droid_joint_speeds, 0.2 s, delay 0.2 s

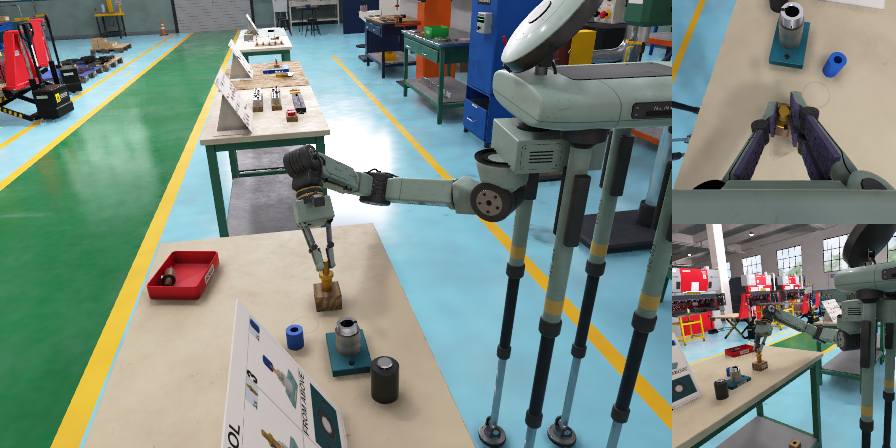R joints 39 79 -61 102 -67 92 -41, 670 192 113, -19 60 -78, 95 30 0, 15. Torso joints 617. Base. Camera 624 1212 702, 1 -90 -44, -100 1 -4

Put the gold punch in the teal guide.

[-0.01, 0.03, 0.03, -0.03, 0.03, 0.02, 0.01, 0.99, 0.000, 0.000, 0.000, 0.00]
